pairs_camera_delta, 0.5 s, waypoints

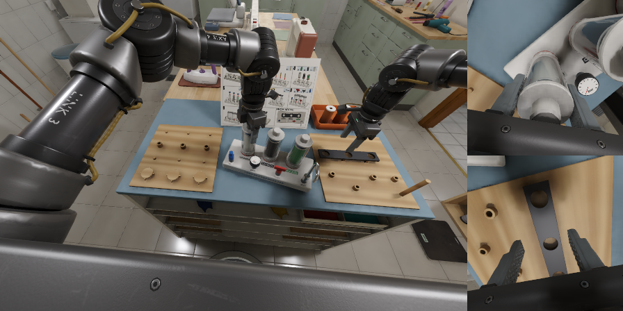R 433 -52 639, 0 59 80, 8 -80 59, 62. L 59 -79 617, 0 60 80, 35 75 -56, 57. Camera 1466, 0 -60 -80

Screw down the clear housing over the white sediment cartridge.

R: position x=+0 y=+0 z=+0 | L: position x=+0 y=-1 z=+1 rotation rx=+0.0 ry=+14.0 rz=+18.9 grip=-10
